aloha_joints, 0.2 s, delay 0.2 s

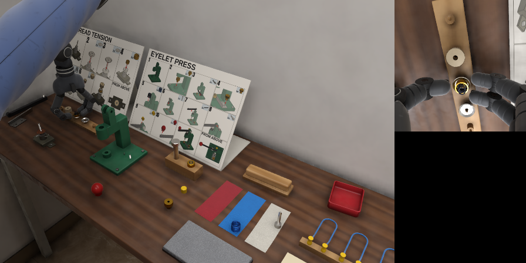R joints 108 -16 -122 80 -57 24 -160, 689 323 25, -2 -1 -100, 98 -20 -2, 29, tips 0 -27 158, 15 25 160, -15 25 160. Torso joints 633. Base. Camera 103 -750 763, 63 51 -58, 63 -78 0
[1.884, -0.282, -2.122, 1.404, -0.987, 0.412, -2.791, 0.19, 0.000, -0.027, 0.158, 0.015, 0.025, 0.160, -0.015, 0.025, 0.160, 0.633, 0.000, 0.000, 0.000]

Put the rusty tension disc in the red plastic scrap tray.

[1.897, -0.280, -2.115, 1.408, -0.993, 0.422, -2.791, 0.19, 0.000, -0.026, 0.158, 0.015, 0.025, 0.160, -0.015, 0.025, 0.160, 0.633, 0.000, 0.000, 0.000]
